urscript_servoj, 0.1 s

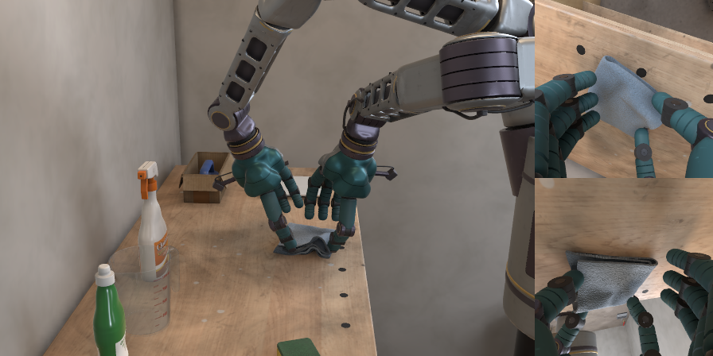R joints 9 62 -62 100 30 49 60, 308 -642 55, -44 8 -89, -59 -78 22, 130, tips 0 -80 232, 37 78 235, 0 77 235, -37 77 234. L joints -25 98 53 96 -104 53 9, 247 -552 57, -2 -35 -94, 49 81 -31, 87, tips 0 60 232, 37 -54 234, 0 -55 234, -37 -55 235. Torso joints 276. Camera 1315 472 699, -61 -72 -33, -76 65 0
servoj([0.1510, 1.0896, -1.0845, 1.7486, 0.5312, 0.8510, 1.0409]) # right
rq_move(91) # right
set_thumb([0.000, -0.080, 0.232]) # right
set_index([0.037, 0.078, 0.235]) # right
set_middle([0.000, 0.077, 0.235]) # right
set_ring([-0.037, 0.077, 0.234]) # right
servoj([-0.4419, 1.7093, 0.9194, 1.6834, -1.8170, 0.9302, 0.1614]) # left
rq_move(145) # left
set_thumb([0.000, 0.060, 0.232]) # left
set_index([0.037, -0.054, 0.234]) # left
set_middle([0.000, -0.055, 0.234]) # left
set_ring([-0.037, -0.055, 0.235]) # left
set_torso([0.276])

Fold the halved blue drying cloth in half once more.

servoj([0.1576, 1.0978, -1.0771, 1.7453, 0.5357, 0.8435, 1.0401]) # right
rq_move(90) # right
set_thumb([0.000, -0.081, 0.232]) # right
set_index([0.037, 0.078, 0.234]) # right
set_middle([0.000, 0.078, 0.235]) # right
set_ring([-0.037, 0.078, 0.234]) # right
servoj([-0.4315, 1.7263, 0.9180, 1.7039, -1.9073, 0.9495, 0.3357]) # left
rq_move(158) # left
set_thumb([0.000, 0.054, 0.232]) # left
set_index([0.037, -0.049, 0.234]) # left
set_middle([0.000, -0.050, 0.234]) # left
set_ring([-0.037, -0.050, 0.235]) # left
set_torso([0.282])
